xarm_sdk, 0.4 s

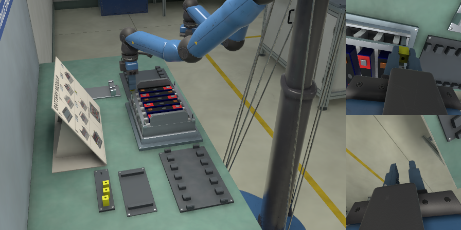R 337 -499 117, 0 0 -100, 100 -8 0, 24. L 555 -97 103, 0 0 -100, 36 -93 0, 19. Base. Camera 206 1384 895, 10 -84 -53, -99 -11 0
right.set_servo_cartesian([336.6, -499.1, 116.8, 180.0, -0.2, 85.6])
right.set_gripper_position(215)
left.set_servo_cartesian([554.7, -97.1, 103.5, -180.0, -0.1, 20.9])
left.set_gripper_position(175)
base.move(0.0, 0.0, 0.0)

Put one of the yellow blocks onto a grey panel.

right.set_servo_cartesian([336.4, -499.0, 116.7, 180.0, -0.2, 85.6])
left.set_servo_cartesian([554.8, -97.3, 105.6, -179.9, 0.0, 20.9])
left.set_gripper_position(283)
base.move(-0.1, 0.0, 0.0)
